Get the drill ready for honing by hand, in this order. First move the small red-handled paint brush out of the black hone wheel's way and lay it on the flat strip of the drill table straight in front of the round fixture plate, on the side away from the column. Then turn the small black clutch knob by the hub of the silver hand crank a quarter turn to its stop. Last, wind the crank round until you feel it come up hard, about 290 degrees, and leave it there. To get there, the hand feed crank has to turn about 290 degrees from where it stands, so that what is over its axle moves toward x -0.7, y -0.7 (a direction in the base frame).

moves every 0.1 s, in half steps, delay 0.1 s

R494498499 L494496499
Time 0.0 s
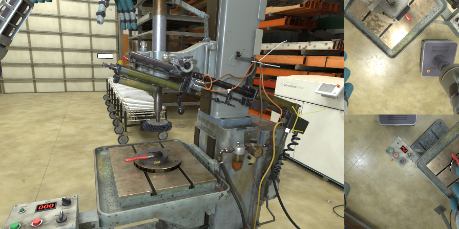C515 R371456440500600500543500590202t500381732i537616735m500616735r463616735e273418418 L425464571500600500457500410202t500620732i537383734m500383734r463383734e325425557

Li500497499r500497499
Li500483493r500483493
R497496497 Li500472487r500472487
L497496497i500463478r500463478
hold
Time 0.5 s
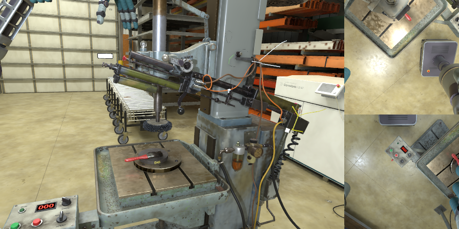C515 R371456440500600500543500590202t500381732i537616735m500616735r463616735e273418418 L425464571500600500457500410202t500620732i537356722m500383734r463356722e325425557

Li500480484r500480484
hold
Li500494495r500494495
Lt500499500m500501500
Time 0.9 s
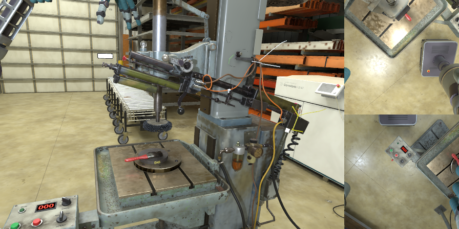C515 R371456440500600500543500590202t500381732i537616735m500616735r463616735e273418418 L425464570500600500457500410202t500620732i537337707m500383734r463337707e325425557

L493498496502502500500t500494500m500506500
L490504492502508498500t500488500m500512500
L486510487504514499500t500489500m500512500
L481516484508518500500t500490500m500511500
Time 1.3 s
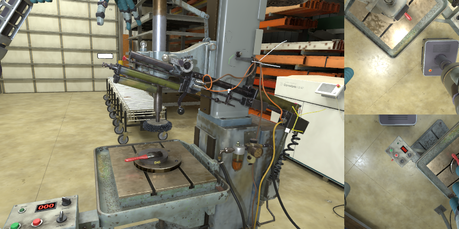C515 R371456440500600500543500590202t500381732i537616735m500616735r463616735e273418418 L424466569500600502452501412186t500609732i537336706m500395735r463336706e321423557

R494496499 L478522479511524498500t500493500m500511500
L474528476511530498500t500494500m500511500
L472530476513532499500t500494500m500511500
L474532476513532499500t500493499m500511500
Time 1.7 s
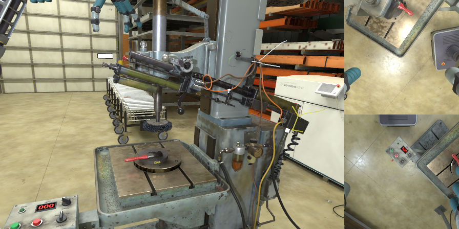C515 R371456440499600500543500590202t500381732i537616735m500616735r463616735e273418418 L420472565502599510435509425165t500601733i537336706m500408735r463336706e311419558

L477532475513532499500t500492499m500511500
L479532473512532501500t500492499m500511500
L481534475512532501500t500492500m500512500
L481536475510532500500t500491500m500512500
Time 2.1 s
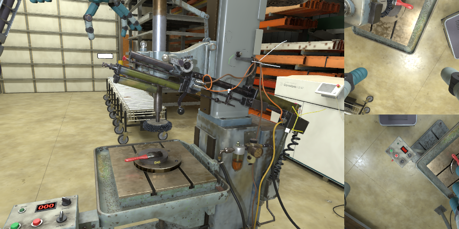C515 R371456440500600500543500590202t500381732i537616735m500616735r463616735e273418418 L416481560506598520419516444142t500592732i537336706m500422735r463336706e302416560

L481536475511532498500t500491500m500512500
L481536475511532498500t500490500m500512500
L481536475512532501500t500490500m500512500
L481536475512532501500t500490500m500512500
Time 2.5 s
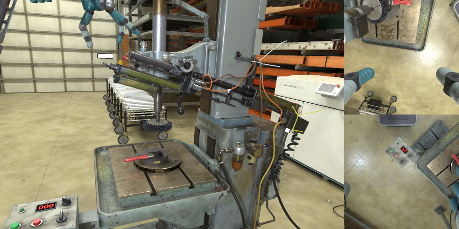C515 R371456440499600500543500590202t500381732i537616735m500616735r463616735e273418418 L413490556512596527408521468117t500582732i537336706m500436735r463336706e295415562

L483538476510532500500t500490500m500512500
L484540478510532500500t500490500m500512500
L486540479511532498500t500490500m500505500
L487540477513532499500t500489500m500505500
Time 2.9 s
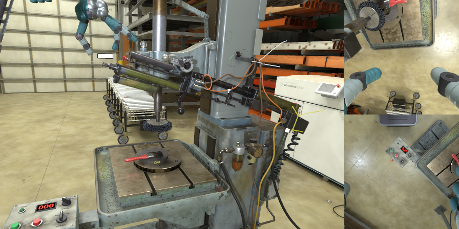C515 R371456440500600500543500590202t500381732i537616735m500616735r463616735e273418418 L411500551521592533403523497091t500569732i537336706m500449735r463336706e289414564

L487540477512532501500t500488500
L488540477510532500500t500488500
L490542478510532500500t500488500
L488544477511532498500t500498500i500501501m500505499r500501501
